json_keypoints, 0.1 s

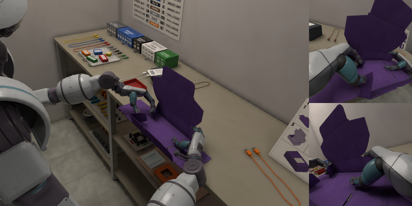R 758 -118 870, 15 88 -45, 90 6 43, 63, tips 39 20 153, 30 104 155, 6 103 155. L 693 100 901, -1 -77 -64, -100 2 0, 50, tips 21 -23 153, 30 -94 155, 6 -93 155. Base. Camera 68 -759 1697, 51 65 -57, 81 -58 6
{"right": {"points": [739.1, -223.5, 924.3, 720.3, -120.8, 852.1, 795.1, -115.5, 887.8], "thumb": [39.3, 19.9, 152.9], "index": [29.9, 104.0, 154.5], "middle": [6.0, 102.8, 154.7]}, "left": {"points": [694.6, 192.1, 977.7, 658.5, 100.3, 900.9, 728.5, 99.2, 901.2], "thumb": [20.8, -22.9, 153.3], "index": [30.0, -93.6, 154.8], "middle": [6.0, -93.0, 154.5]}, "base": [0.0, 0.0, 0.000]}

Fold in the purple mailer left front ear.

{"right": {"points": [738.1, -219.1, 910.8, 717.7, -117.4, 835.2, 799.0, -111.7, 875.9], "thumb": [21.0, 11.5, 153.4], "index": [29.5, 101.4, 155.2], "middle": [6.0, 103.0, 154.7]}, "left": {"points": [699.0, 165.1, 976.7, 658.7, 75.2, 899.9, 727.4, 70.5, 900.2], "thumb": [22.6, -24.0, 153.3], "index": [30.0, -92.6, 154.8]}, "base": [0.0, -0.1, 0.000]}
